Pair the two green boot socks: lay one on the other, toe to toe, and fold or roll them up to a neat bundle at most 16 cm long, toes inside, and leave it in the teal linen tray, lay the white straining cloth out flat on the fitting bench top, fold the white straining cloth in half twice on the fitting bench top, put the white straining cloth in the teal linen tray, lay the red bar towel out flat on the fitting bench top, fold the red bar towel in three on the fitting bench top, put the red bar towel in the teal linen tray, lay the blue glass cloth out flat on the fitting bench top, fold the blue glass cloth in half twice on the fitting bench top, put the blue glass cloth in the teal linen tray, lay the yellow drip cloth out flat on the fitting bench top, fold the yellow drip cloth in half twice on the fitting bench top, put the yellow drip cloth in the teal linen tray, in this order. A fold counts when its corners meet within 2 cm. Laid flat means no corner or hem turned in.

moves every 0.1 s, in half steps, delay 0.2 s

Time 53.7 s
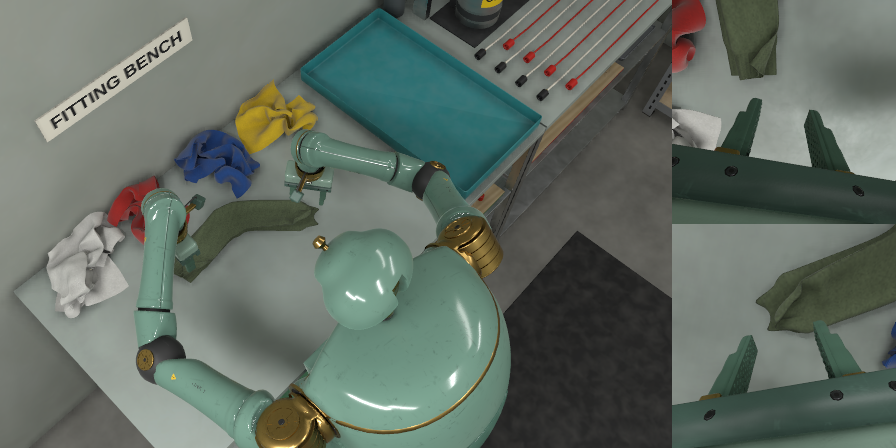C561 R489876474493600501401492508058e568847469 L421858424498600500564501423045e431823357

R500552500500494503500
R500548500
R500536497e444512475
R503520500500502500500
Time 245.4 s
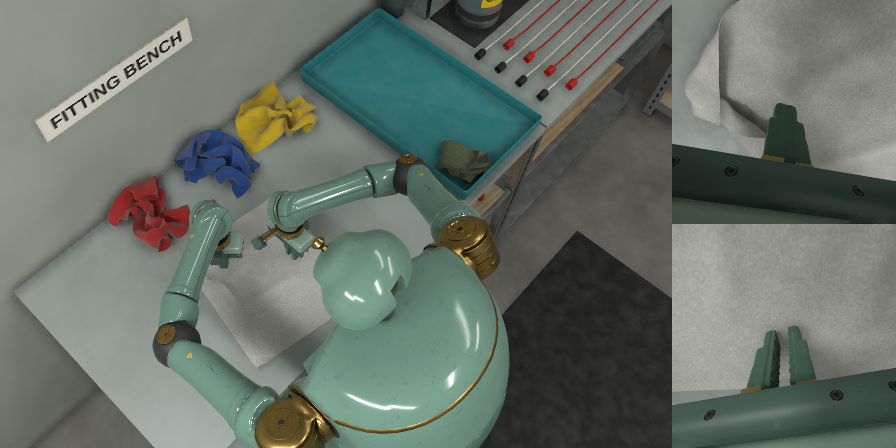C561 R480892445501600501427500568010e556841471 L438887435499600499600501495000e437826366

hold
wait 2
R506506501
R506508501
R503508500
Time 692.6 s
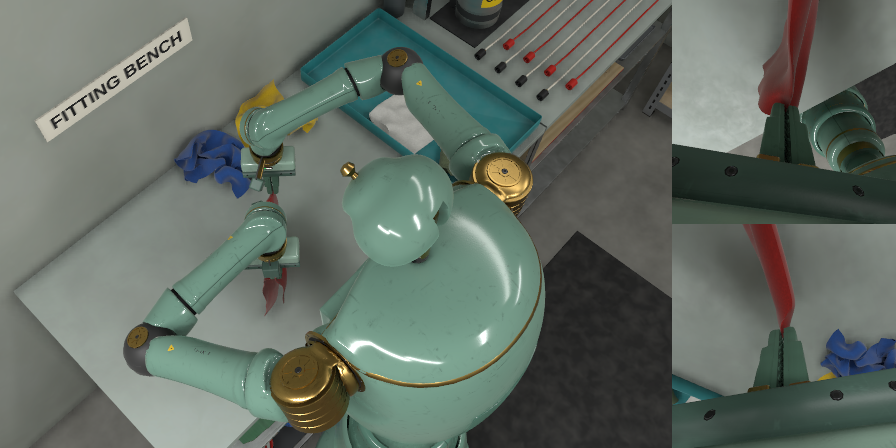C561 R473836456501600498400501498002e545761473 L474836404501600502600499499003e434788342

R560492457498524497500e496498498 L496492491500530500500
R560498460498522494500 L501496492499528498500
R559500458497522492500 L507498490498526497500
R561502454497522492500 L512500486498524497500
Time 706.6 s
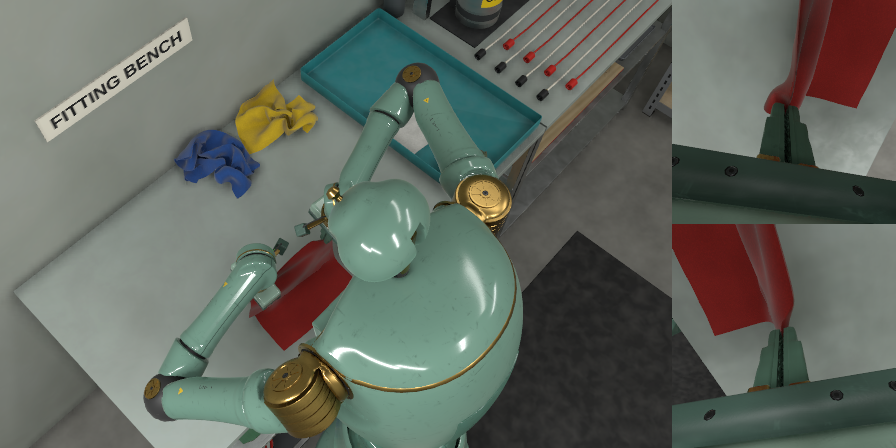C561 R501862439484598514434479572002e555784484 L461862406487597518563523425003e433827334

Re496522505 Le498520517
R504504495
L508500501
hold
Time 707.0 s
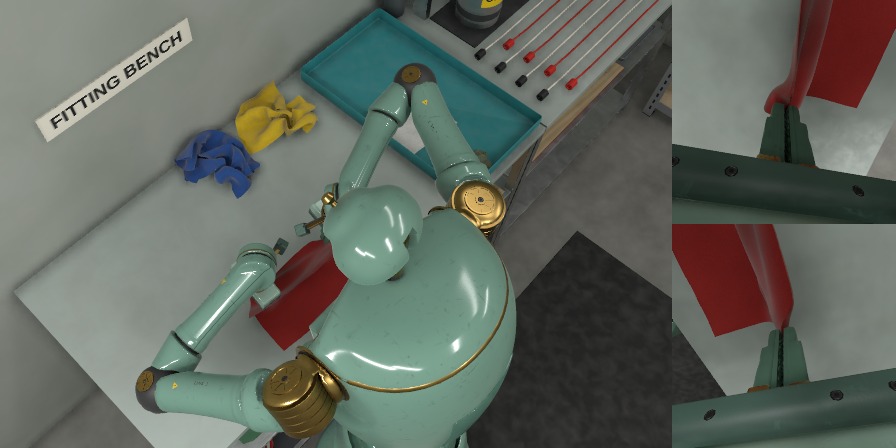C561 R501862439484598514434479573002e554785485 L461862406487597518563523425003e429828337

hold
L506498501
hold
hold
hold
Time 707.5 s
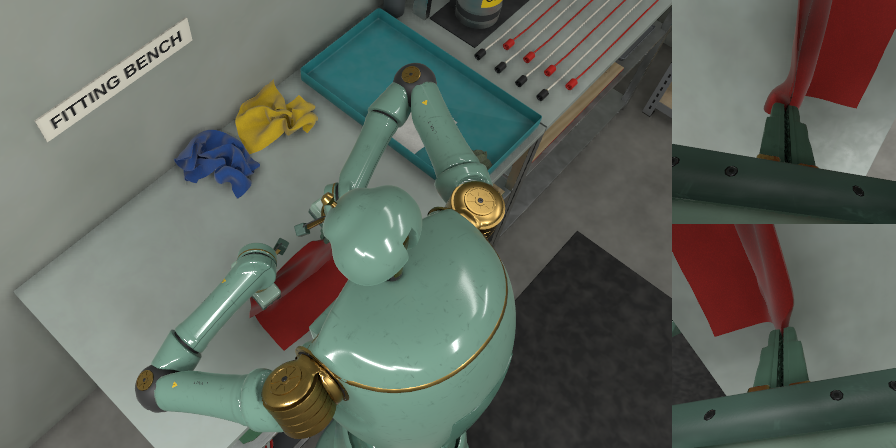C561 R501862439484598514434479573002e554785485 L461862406487597518563522425003e429828338

R502502496 L506498501500500500500
R499506498498500497500 L502502506499500498500
R494510502496500495500 L496504511495500496500
R485516506492500493500 L489510516491500494500
R480522513490502490500 L483514520488500491500
R478526517486502488500 L480520523487502490500
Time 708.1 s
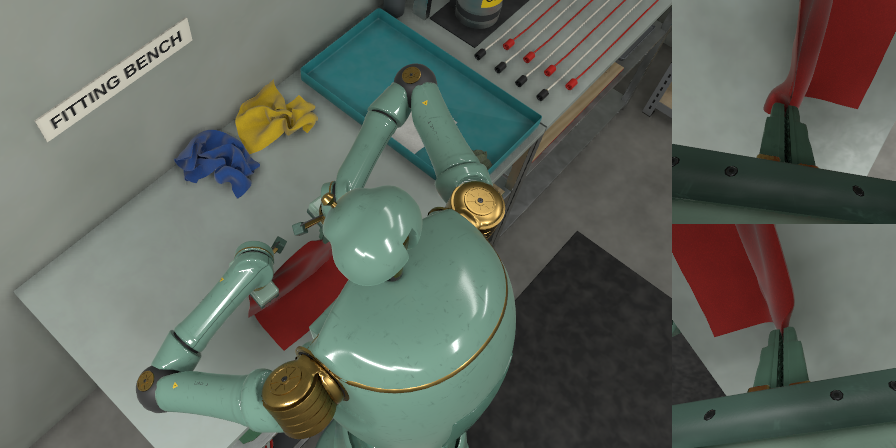C561 R500863440486598512434481573002e555786485 L460863407488598516563520425003e430828338

R476528521486502488500 L479522526488502487500
R476528521487502490500 L479522526489502488500
R479528518488502491500 L476522525488502491500
R482528519490502493500 L476524525490502493500
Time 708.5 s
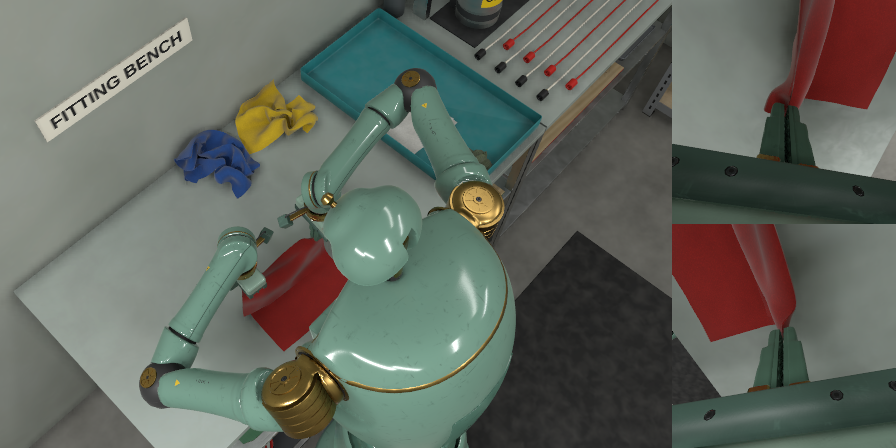C561 R494868444495600503434494575002e555790485 L455868412497600506563507423003e431829340

R481528522491504492500 L478524527492502493500
R481530522492504493500 L479526528494502495500
R481532522492502493500 L479524528495504496500e535522559
R486536518492502493500 L482524529495504496500
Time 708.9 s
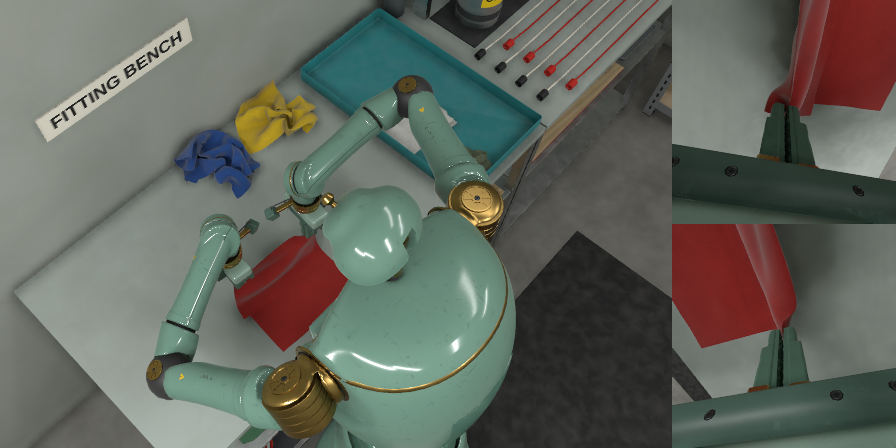C561 R489874449502600494435505576002e553795485 L449874418504600498562495422003e433831345

R486536515492502493500 L486524528496504495500
R486534515494500495500 L489520528498506497500
R488534514494498495500 L493520528500506497500
R490530510495498496500 L498518527502506499500
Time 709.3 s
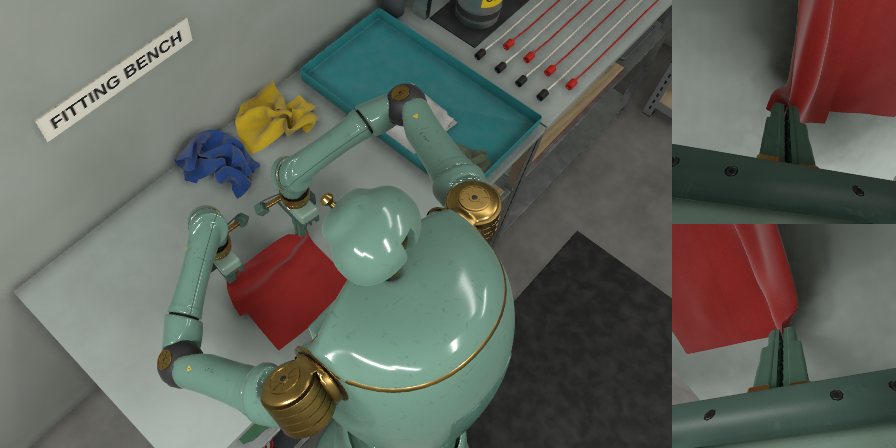C561 R485881454507599488437514577002e550800484 L444880424509599492560488421003e437834351

R491528502495498496500 L502516526502508499500
R495522496496498498500 L507506522
R500516490 L513496518506508501500
R505506486 L517486512
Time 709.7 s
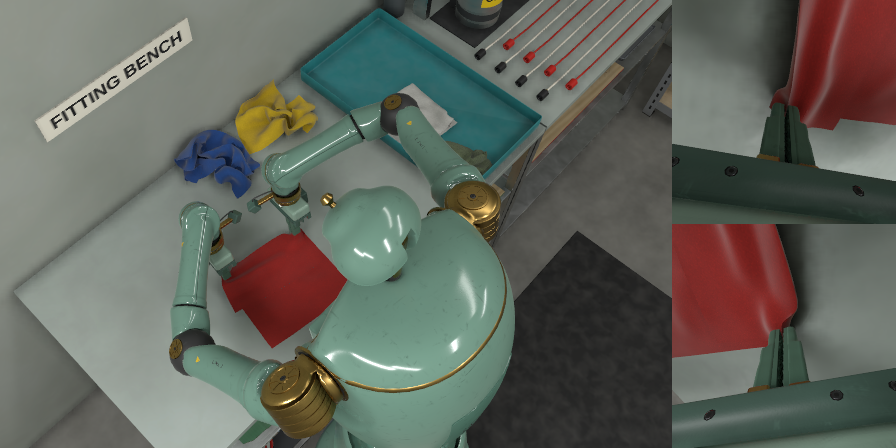C561 R481888458510598483438520576002e547806482 L440888429513598487558482420003e442835358

hold
R509498478497494500500
R509498478
L524474512
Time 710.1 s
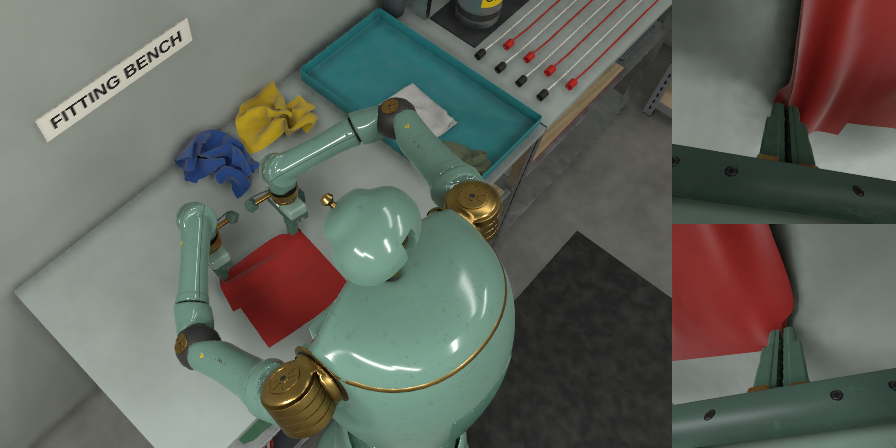C561 R480890460510598483439520577002e546807481 L438891430513598485557480420003e444836360

R510498480500494500514 L522474513510508503507
R508498481502494503508 L522472516514508505500
R505498484504494505518 L520472520516508505511
R505498486506494505500 L517474520518508507500
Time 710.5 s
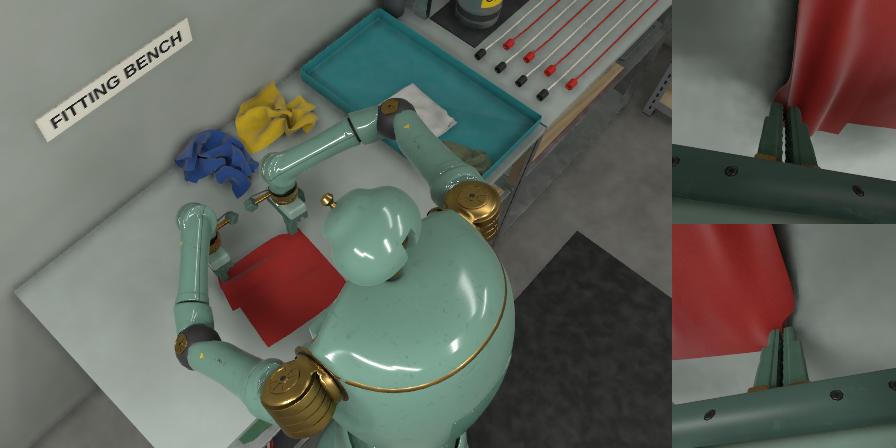C561 R479891460511598482440520577002e546807481 L438891429513598485558480421009e444836360

R503498488506494505528 L517476520518508507510
R503498488506494505500 L517476520516506508500
R503498488506496505500 L516474518516506508500
R505498486504496505500
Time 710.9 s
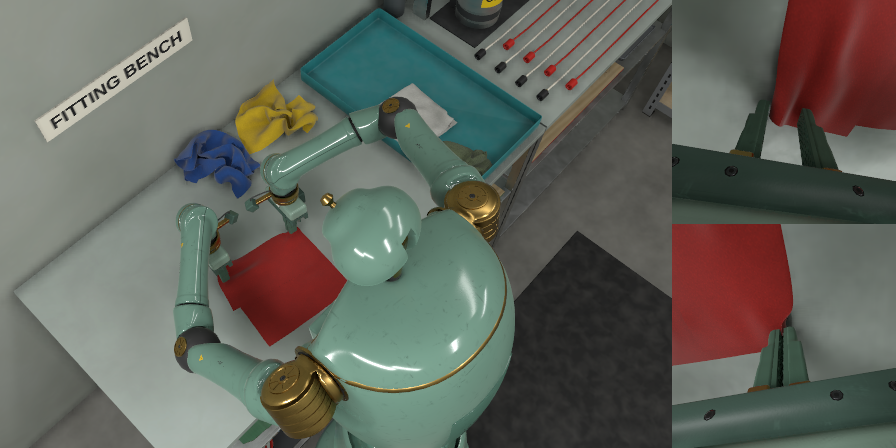C561 R479891461507599487439514578011e547807481 L437891431510599491558487420030e444836359

hold
hold
hold
hold
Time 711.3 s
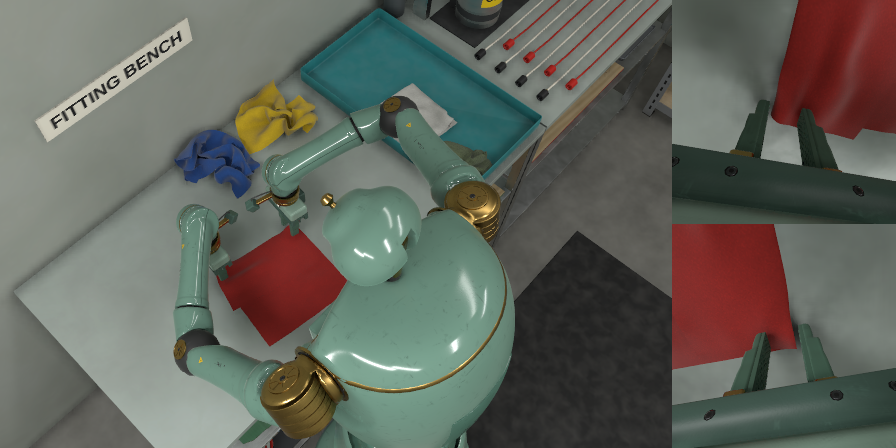C561 R478891462504599490439510578030e547807481 L436891432507600494559491420030e443837358

hold
hold
R507498482
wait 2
R508498484
hold
R508494484500494500504 L524474512508508501505
R506482485504494502500 L523462510511506504500
R503466488505492504500 L523446508515504506500
R504450495508492507500 L524430505516502508500
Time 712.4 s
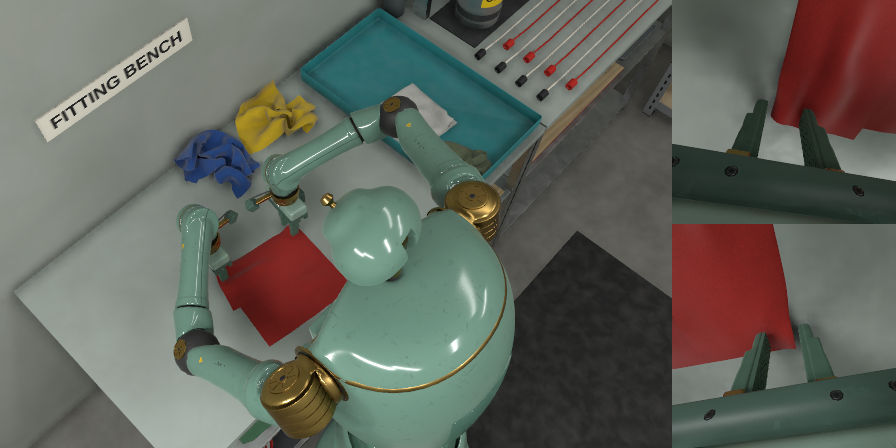C561 R478890462504599491439510578034e547806481 L436891432507600494559491420035e443837358

R506438498512490509500 L522420503516500511500
R512430493509490506500 L526414495513500508500
R519428486504490502503 L529414486508498504503
R526432478500490500500 L533418470504496502500
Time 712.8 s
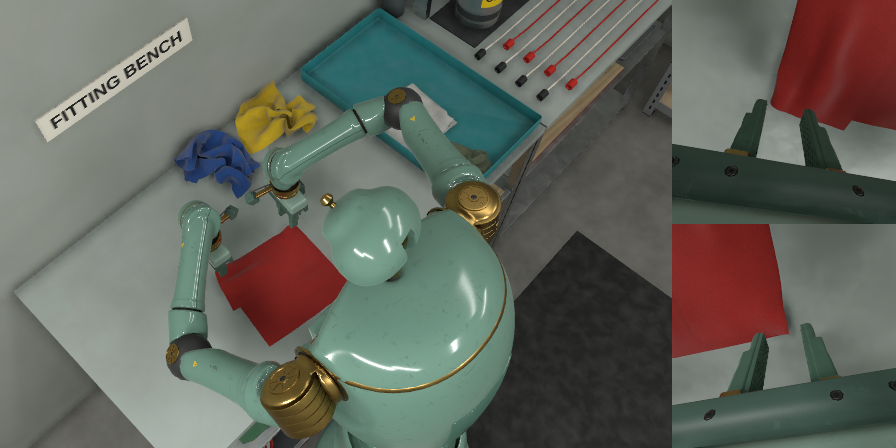C561 R477881464499600497436501577034e549800483 L436881432502600500562499422035e440835355

R535438474500488500500 L538420457503496500500
R549442468500490500500e503478500 L541428444503496500500
R561446464499490498500 L545438436503494500500
R566454461499492498500 L547448430500496500500
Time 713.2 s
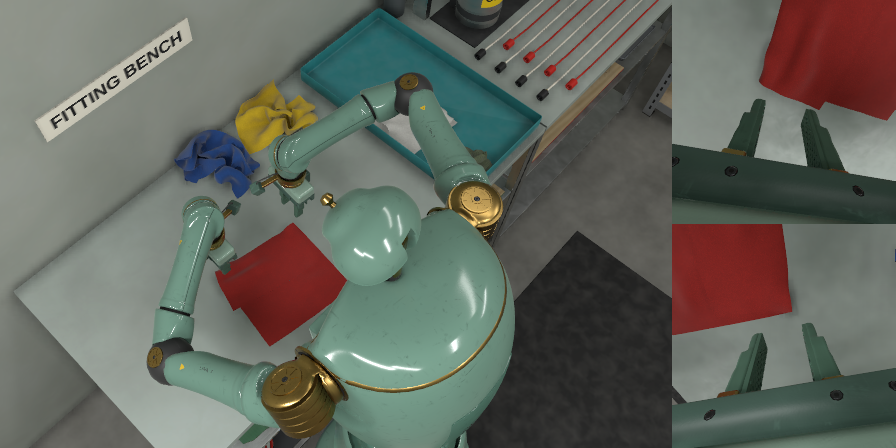C561 R481866463497600499432499573037e554792485 L440866425500600502567502425038e432826349

R564462459499492498505 L545456426500496500504e486484475
R552472466500494497500 L540468437
R538482474500496497497 L531482454499498498497
R522494486 L518490477
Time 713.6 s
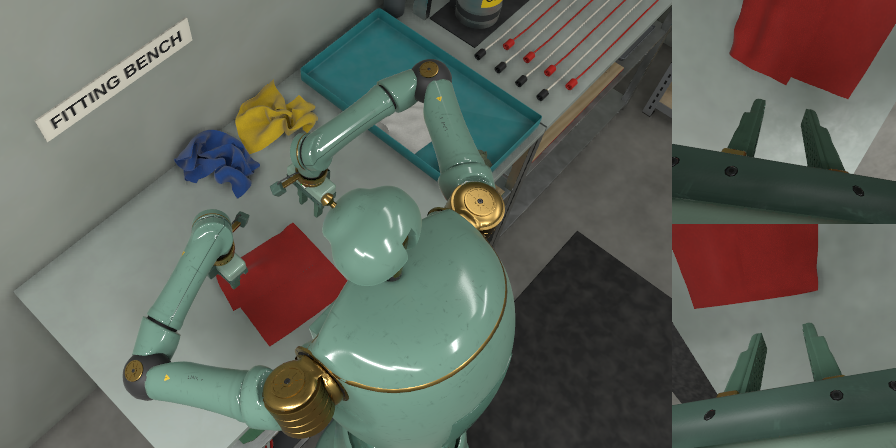C561 R493855456497600499428498569042e564784487 L448856410499600503570503429042e425818339

R510500493
hold
hold
hold
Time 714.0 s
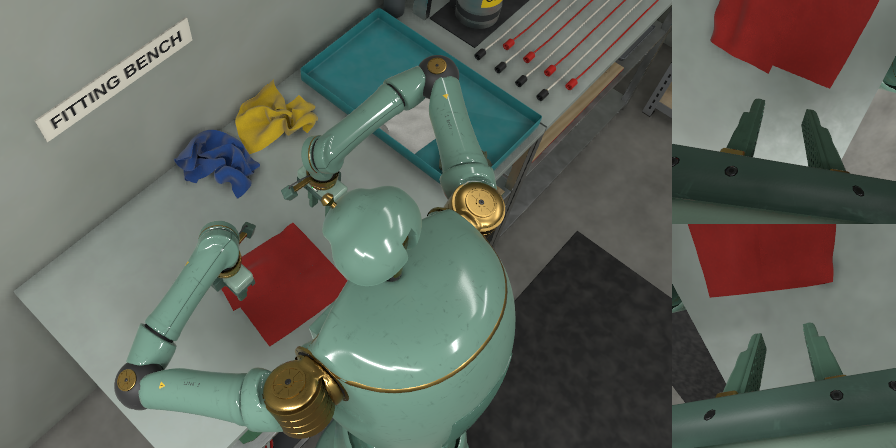C561 R498853453498600499427499568039e566782487 L451853404500600503571502429039e423815335

hold
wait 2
L504496502
L505496504
hold
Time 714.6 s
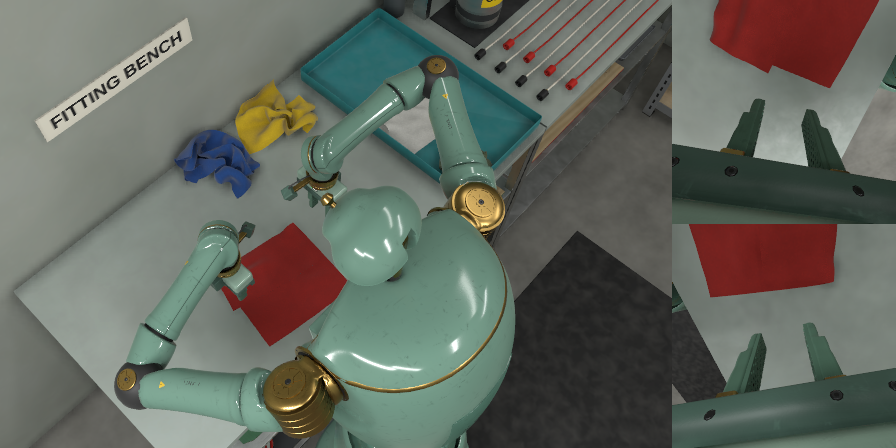C561 R498853452498600499427499568039e566782487 L451853404500600502571501429039e424815335

hold
hold
R500510493500500500503
R496524488500502500508
R495538484503504500500
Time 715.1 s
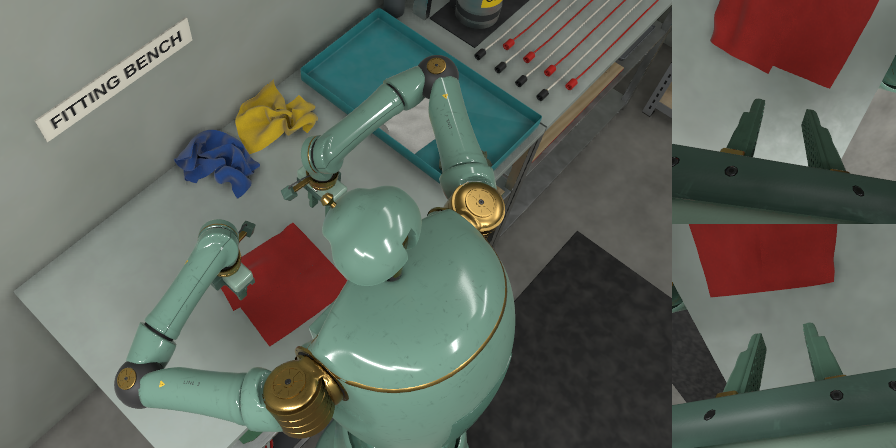C561 R498853452498600499427499568039e566782487 L451853404500600502571501429039e424815336

R494548482503506500507
R492558479503506500500
R489564478503508500506
R489566478503508500500
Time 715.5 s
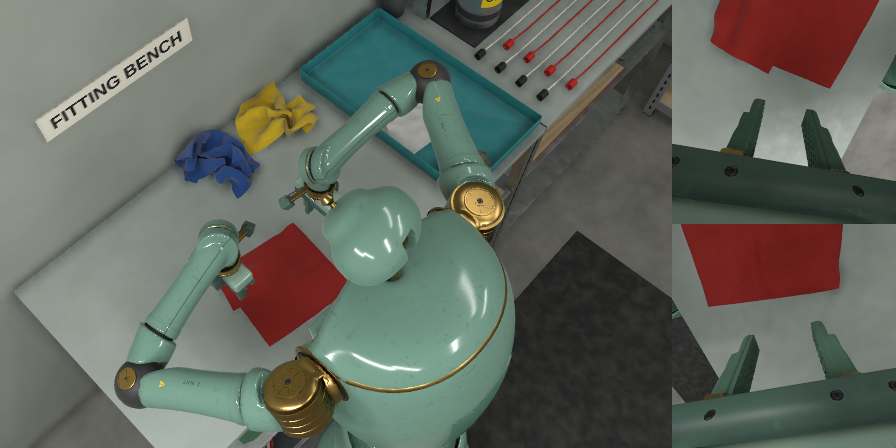C561 R497860450498600500428499570054e561786487 L451853404500600502571501429039e423815336

R493568480503506500506
R494570482503506500500
R494570482503506500500
R495564484
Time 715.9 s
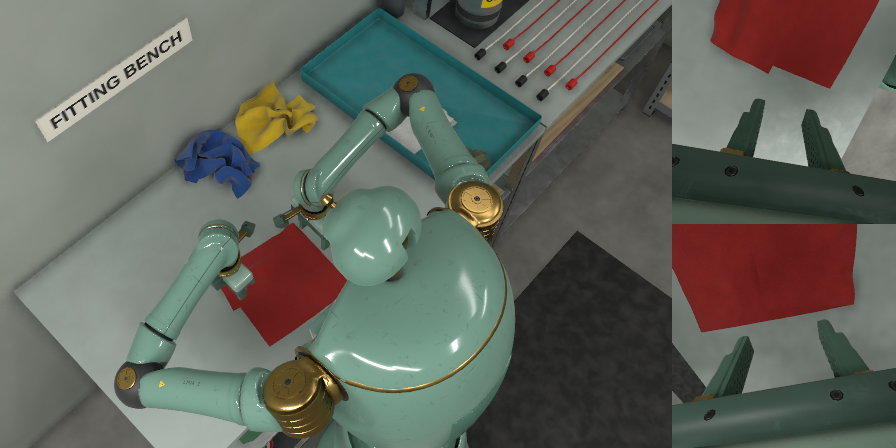C561 R494875446499600502432498574066e554795485 L451853404500600502571501429039e423815336

R499556488500500500503
R504546492
R505534494
R504518495
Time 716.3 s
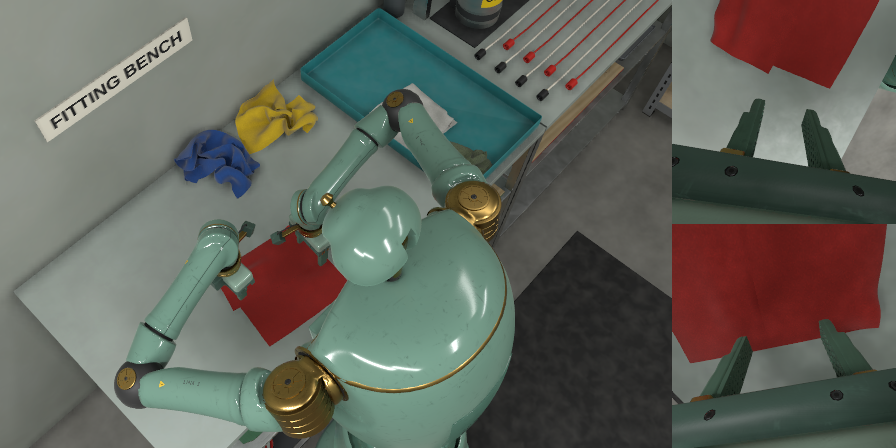C561 R492888443499600502434498575069e549804483 L451853404500600502571501429039e423815336

hold
R505502496
hold
hold
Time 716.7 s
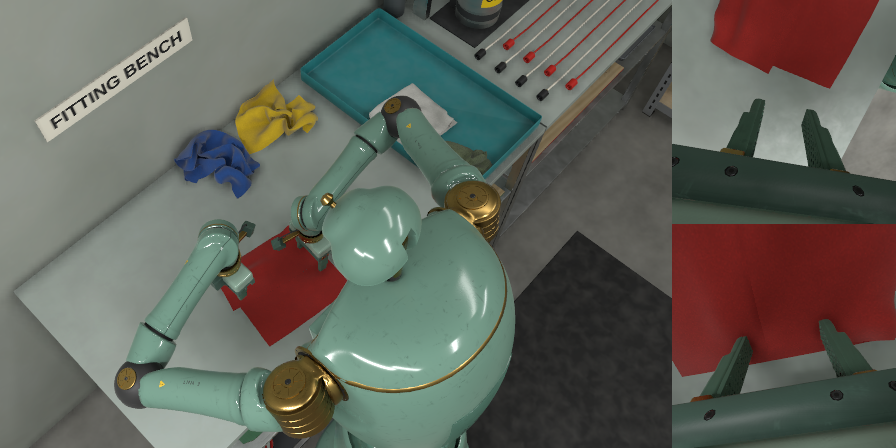C561 R492893443499600502434498575069e549807482 L451853404500600502571501429039e424815336

R503502498
R503504498
R505506496
R506508498
hold
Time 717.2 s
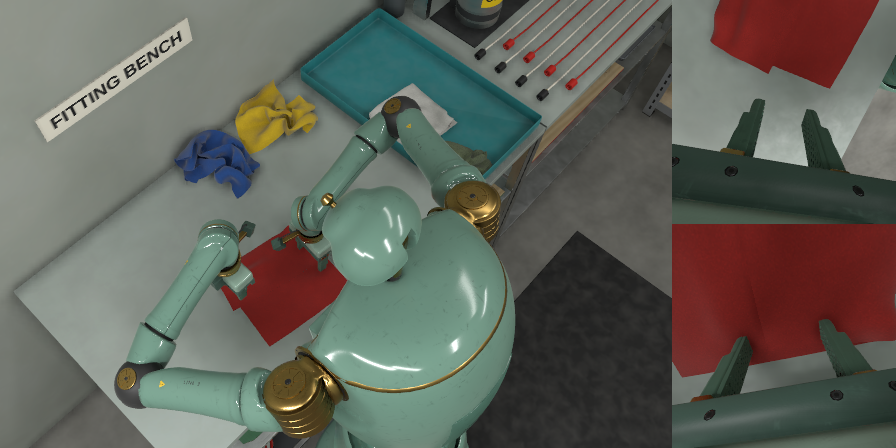C561 R492893443499600502434498575069e549807482 L451853404500600502571501429039e424815336

R506508498
hold
hold
R504506499
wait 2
R504506499503500500504
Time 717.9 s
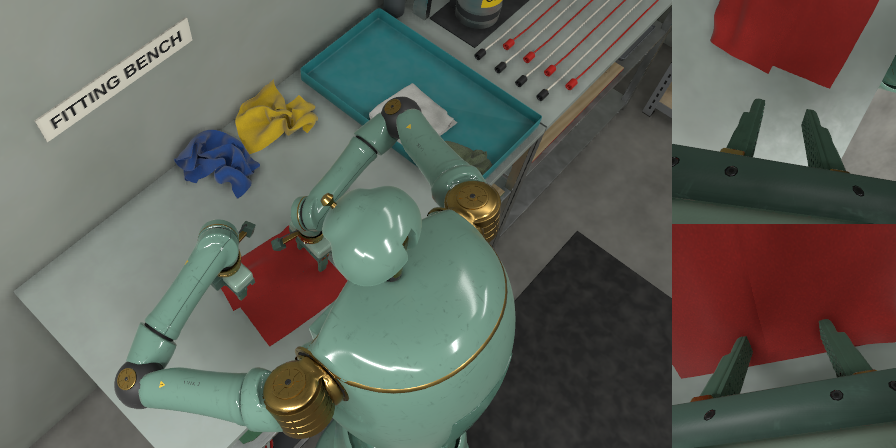C561 R492893443499600502434498575069e549808482 L451853404500600502571501429039e424815336

R503506500
R503506500500500500505
R501506502
R501506502503500500504
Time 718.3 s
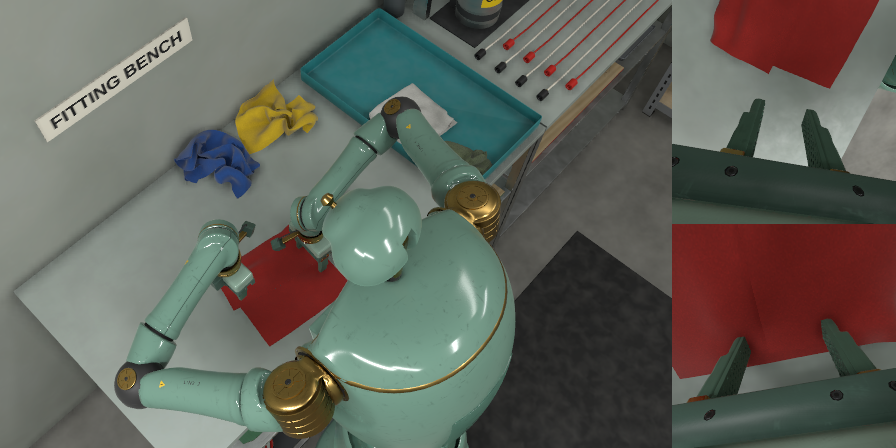C561 R491893443499600502434498575078e548808482 L451853404500600502571501429039e424815336

R501506502503500500500
R502506503500500500504
R502506503
R502504503501500502504
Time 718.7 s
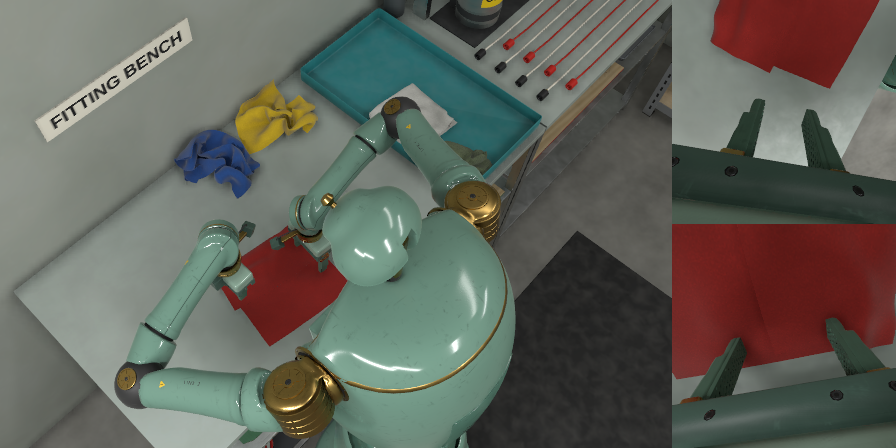C561 R491893444499600502434498575086e548808482 L451853404500600502571501429039e424815336

R501506502
R503506500
R504506499502500499500
hold
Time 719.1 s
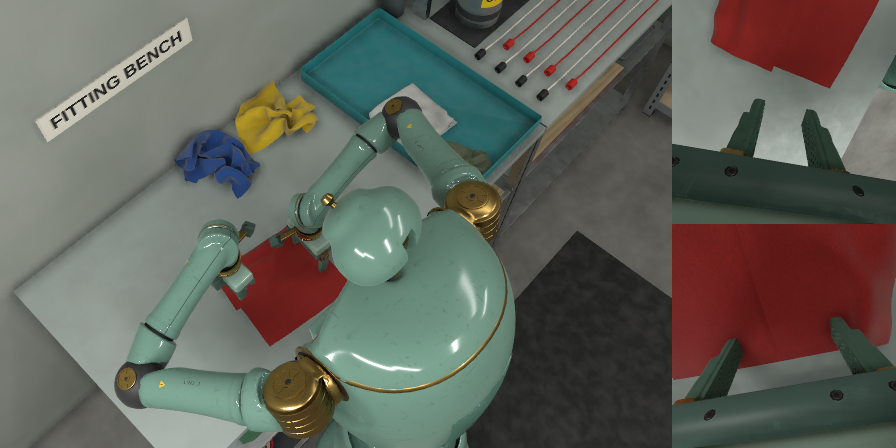C561 R490893445499600501434498575090e549808482 L451853404500600502571501429039e424815336

hold
R503500498501500502497 L517506490501502502503
R502492499 L532514479500504503509
R503480498500500500500 L545522466498508504500
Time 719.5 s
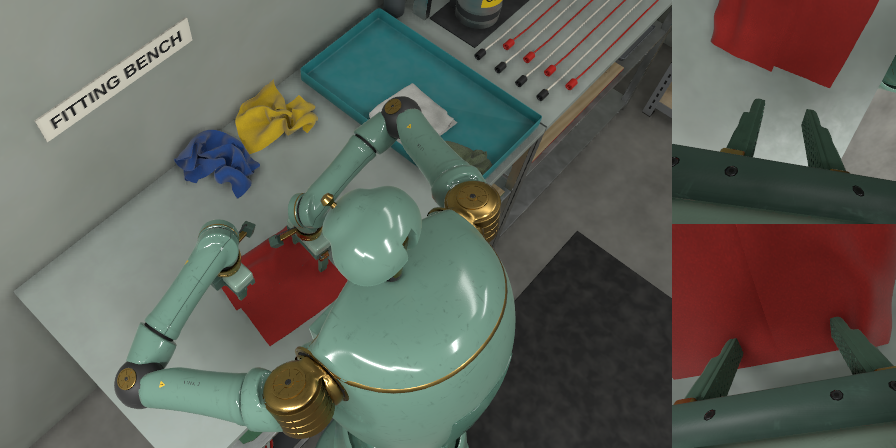C561 R490893445500600502434498575090e549808482 L451853404500600502571502429039e424815336

R505468496500500497497 L549524458497510502504e514538502
R506460495 L542518466497510502500
R508456494500500500497 L529510478497510502500
R517450492500500500500 L517504492
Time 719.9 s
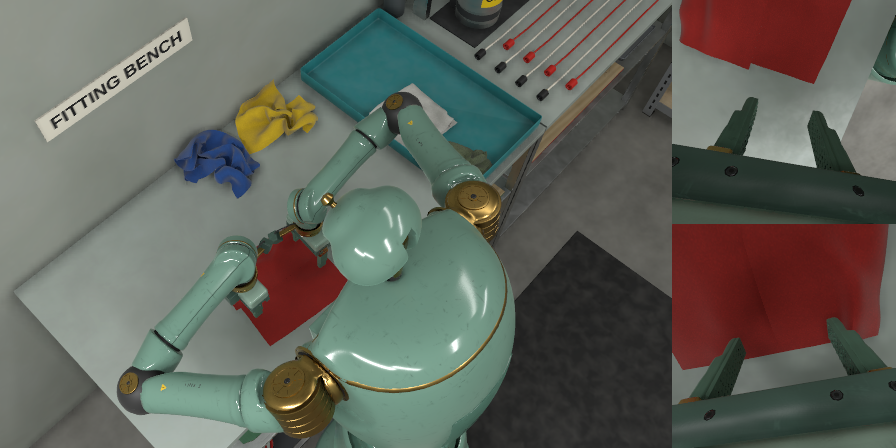C561 R490888445500600501434499576084e549805482 L459858396499600501566502425052e424818334

R526444488500500500497
R534438482 L507498500
R540436480500500497497
R544436479 L506498501501500502500
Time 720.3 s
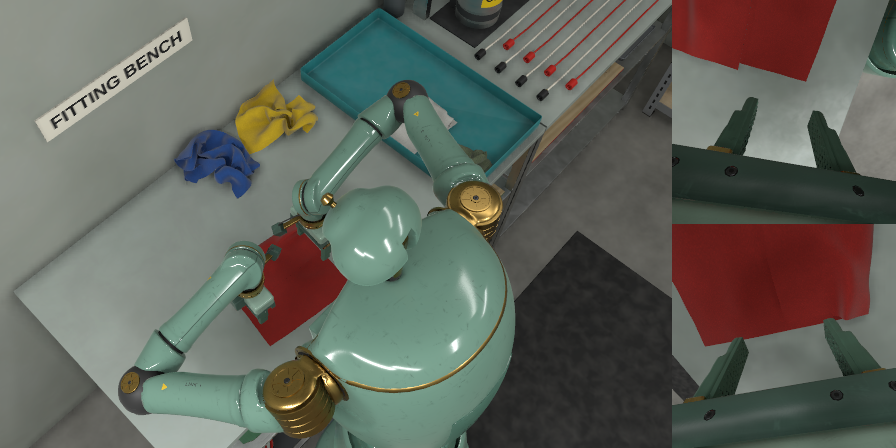C561 R494876443499600501435499576078e551797484 L462859395498600500563501423052e424819334

R543440478502500499497
R537450480
R527464482500500497497
R514482489
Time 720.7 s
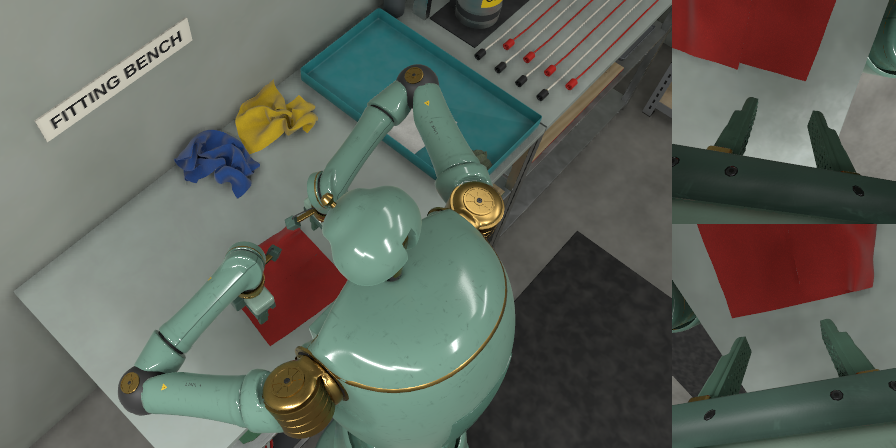C561 R502863439499600501435498576072e556787486 L462859394498600500563502423052e424819334

R505496494500500500497
hold
R505502496500500500497
hold
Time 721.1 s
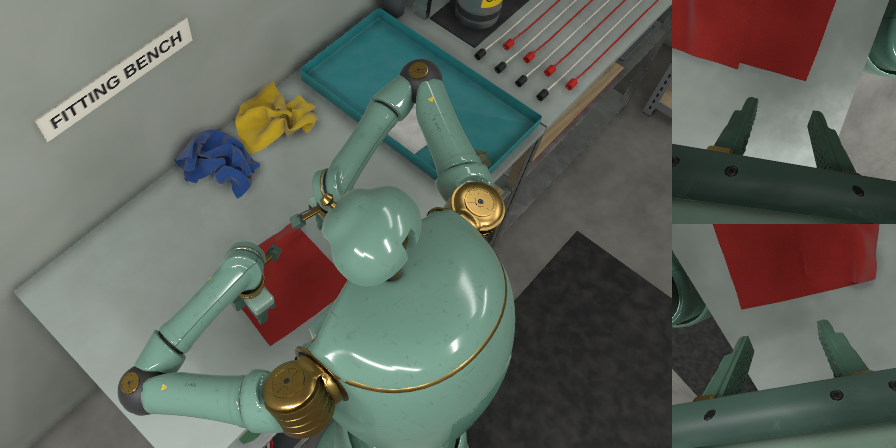C561 R505859438500600501435499576066e557783486 L462859394498600500563502423052e424819334

R502502496500500500497
hold
R502502496500500500497
hold
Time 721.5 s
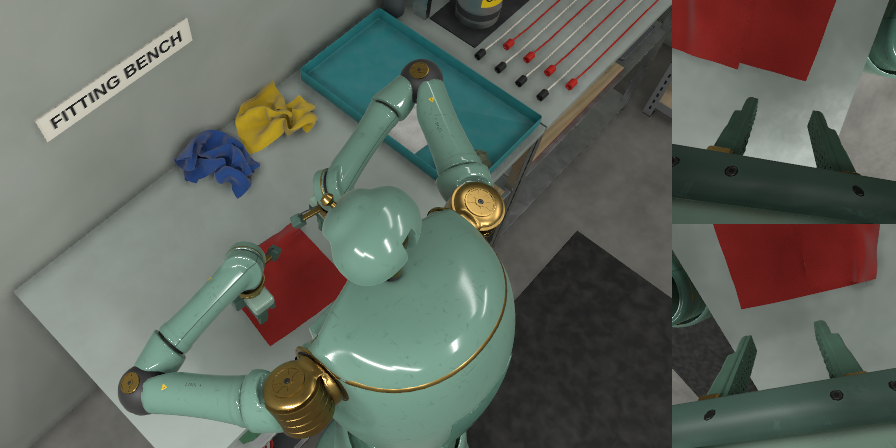C561 R505859438500600501435499576060e558783486 L462859394498600500563502423052e424819334

R505504494502500499497 L507500502
R509510488 L510508503
R513520480501500502497 L514518502500502500503
R517532470 L517530500503502500500
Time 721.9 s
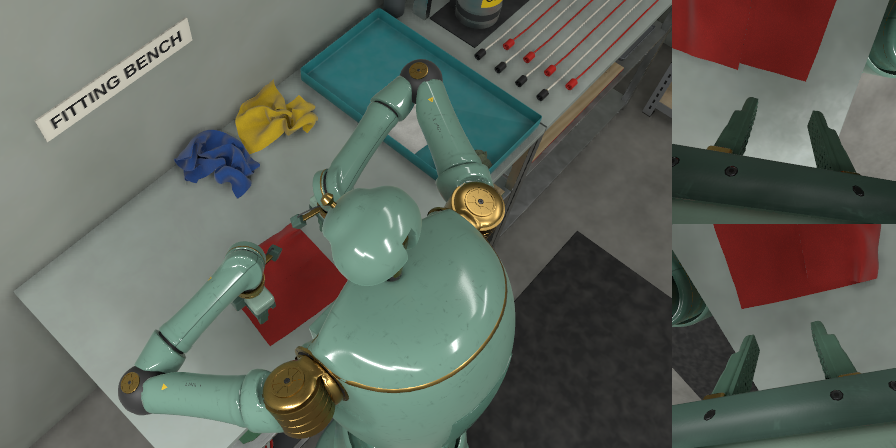C561 R505860438500600501435499576054e557783486 L462859395498600500563502423052e424819334

R521542464501502502500 L519538498503502500497
R523552460 L522546496501502502500
R522558463500504500500 L523550498501504502497e533566498
R522560466 L522552499
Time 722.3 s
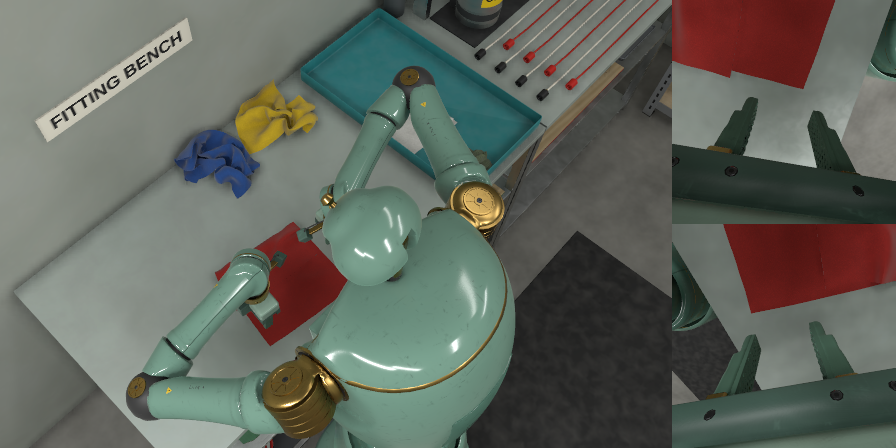C561 R508867432499600502435498576051e554787485 L464867394498600501562502422052e427825333

R520562470500502503503 L518556497503502500500
R516560475 L515558494
R516560481501502502497 L516558491501502502500
R509558486 L514556495
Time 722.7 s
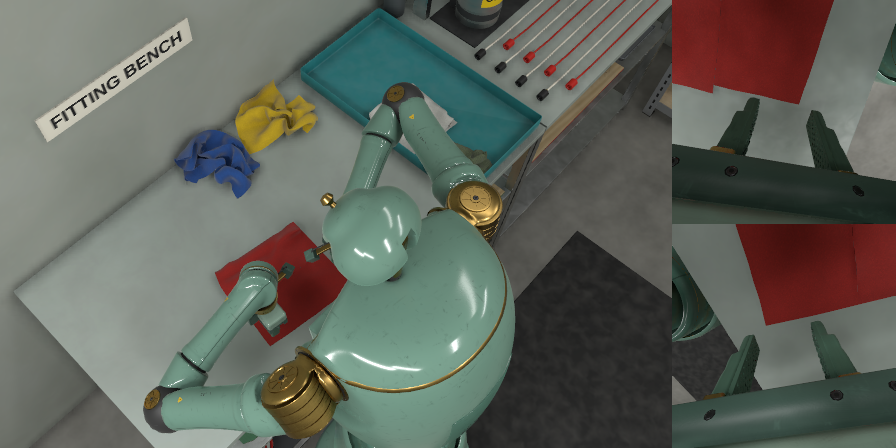C561 R512879426498600501437498578054e549798483 L468878394498600502561503421049e432836330

R507554490 L514552499e536544495
R507544492 L513538500
R508530494 L510526500
R506516495
